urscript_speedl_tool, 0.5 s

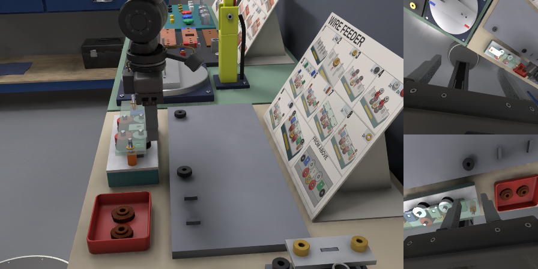R -99 380 747, 0 100 0, 11 0 -99, 39. L -175 57 1117, 0 100 0, 38 0 -93, 110. Camera 504, -1 47 88, 100 2 0

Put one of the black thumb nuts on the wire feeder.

speedl(in_tool([0.092, 0.013, 0.065, 0.00, -0.01, 0.00]), a=5) # right
rq_move(154) # right
speedl(in_tool([0.000, 0.000, 0.000, 0.00, 0.00, 0.00]), a=5) # left
rq_move(0) # left
